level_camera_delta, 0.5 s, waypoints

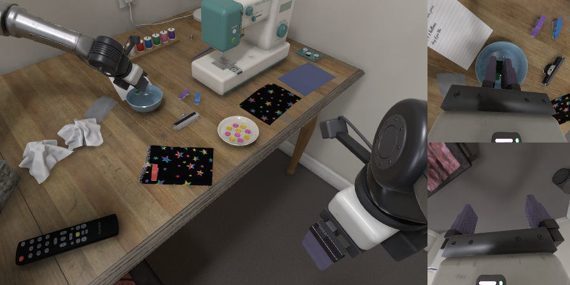R 178 322 136, 2 100 6, 90 -4 44, 94. L -230 508 709, 28 85 46, 85 0 -52, 14. Base. Camera 590, 1 74 67, 100 -2 0

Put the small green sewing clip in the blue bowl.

L500536501499501500486 B500500500
